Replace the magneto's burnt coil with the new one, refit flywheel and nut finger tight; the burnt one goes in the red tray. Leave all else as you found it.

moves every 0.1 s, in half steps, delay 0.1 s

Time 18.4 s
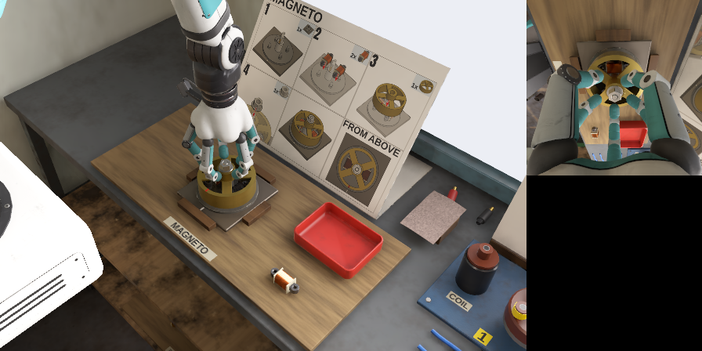C545 R481678438500600499597500477045t500464646i527491647m516523646r484523646l473491646e459523400

R501498497502526499500t500501500i496502499m497496499r503496499l504501499
R501496497501528502500t500507497i486505494m492488494r508488494l514505494
R501498497501528502500t500503500i499500500m501500500r499500500l500501500
R501498497500528500500t500503499i497501499m499498499r501498499l502501499
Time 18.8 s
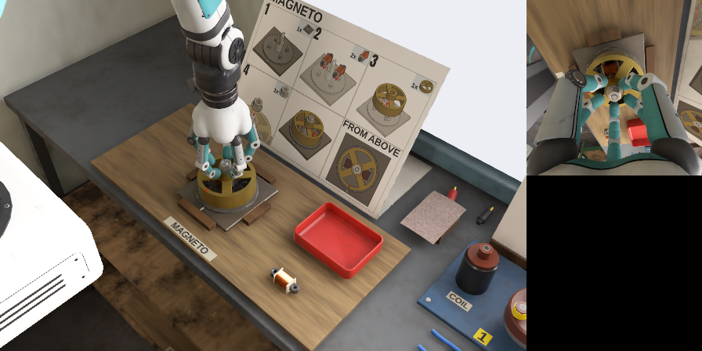C545 R481678438500600500590500457027t500473645i518494644m511515644r489515644l482494644e459523400

R498498496500526500500t500508497i491503495m494493495r506493495l509503495
R499498498500526500500t500500501i505498502m502504502r498504502l496498502
R501498497500528500500m504506503r496506503l493497503
R501498497500528500500i510497504m506508504r494508504l491496504
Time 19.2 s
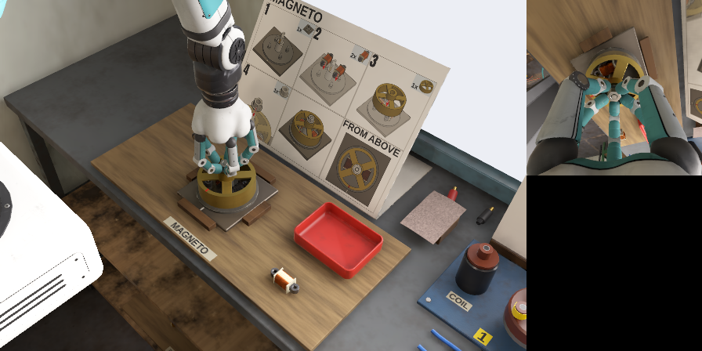C545 R481678438500600500580500439026t500476645i519494645m512516644r489516644l481494645e459523400

R501498497500528500500t500499501i504499501m502503501r497503501l496499501
R499498498500528500500i501500500r499501500
R499498498500526500500
R501498497502526499500
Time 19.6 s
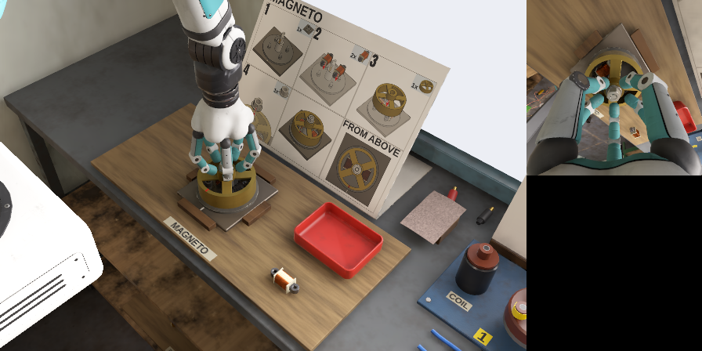C545 R481678438500600500565500424035t500474647i525492647m515521647r485521646l475492647e459523400

R501498497502528499500
R501498497500528500500
R499498498500526500500
R499498498500526500500
